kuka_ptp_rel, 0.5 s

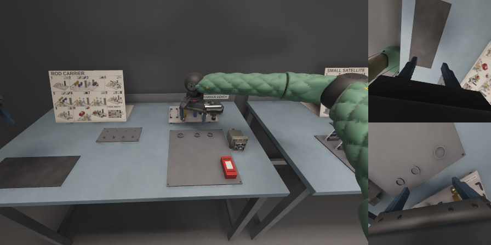R joints 93 33 -97 103 -89 84 -89, 757 -43 75, 1 0 -100, 34 94 0, 108. L joints 75 96 -63 117 97 -100 -65, 527 637 216, 0 0 -100, 100 6 0, 62. Torso joints 620. Base. Head 0 38. Camera 147 4 535, 79 0 -62, 0 -100 0

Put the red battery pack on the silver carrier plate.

R: PTP_REL {A1 1.37, A2 9.16, A3 -0.74, A4 15.17, A5 -0.41, A6 0.01, A7 32.49}
L: PTP_REL {A1 0.10, A2 -0.09, A3 0.14, A4 -0.18, A5 0.09, A6 -0.25, A7 -0.06}
SET_torso({t1 -2.5})
